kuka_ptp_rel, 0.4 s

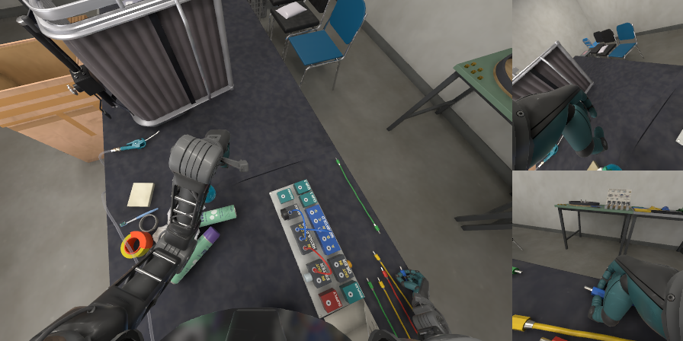R joints -48 20 35 67 -41 16 127, 67 -665 -4, 47 15 -87, 31 -95 0, 6, tips 18 32 105, 18 61 106, 6 44 73, -10 40 65. L joints 20 1 -27 131 -7 -115 23, 450 90 419, 0 0 -100, -100 0 0, 11, tips 18 -28 106, 18 -65 107, 6 -43 75, -10 -41 66. Torso joints 506. Base. Head 0 69. Camera 216 0 894, 36 0 -93, 0 -100 0

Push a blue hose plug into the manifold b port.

R: PTP_REL {A1 0.06, A2 -0.02, A3 0.04, A4 -0.09, A5 0.00, A6 0.05, A7 -0.07}
R: GRIP(0.5)
R: SET_thumb({thumb_x 0.4, thumb_y 3.2, thumb_z -0.8})
R: SET_index({index_x 1.1, index_y -3.3, index_z -0.3})
R: SET_middle({middle_x 0.1, middle_y 0.3, middle_z -4.2})
R: SET_ring({ring_x 0.0, ring_y 0.1, ring_z -2.8})
L: GRIP(11.3)
